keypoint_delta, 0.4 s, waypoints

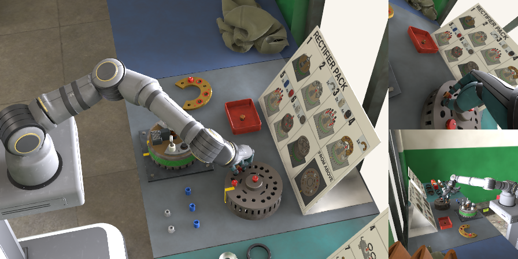R 96 1209 888, 2 100 1, 85 -2 52, 4, tips 13 27 104, 13 50 105, 6 37 54. Base. Camera 1279, -2 76 65, 100 2 0

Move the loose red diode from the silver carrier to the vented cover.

R500499504498499507495500491t501507498i501493498m500501499
